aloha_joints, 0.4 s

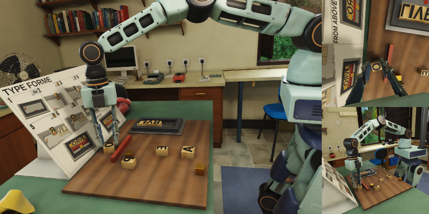R joints -14 66 30 53 -30 67 -82, 622 300 930, 0 0 -100, -85 -53 0, 33. Torso joints 429. Base. Camera 188 792 1241, 40 -85 -33, -91 -40 -9
[-0.245, 1.158, 0.527, 0.932, -0.527, 1.166, -1.432, 0.24, 0.429, 0.000, 0.000, 0.000]

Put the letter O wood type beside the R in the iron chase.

[-0.243, 1.133, 0.532, 0.932, -0.519, 1.191, -1.434, 0.18, 0.429, 0.000, 0.000, 0.000]
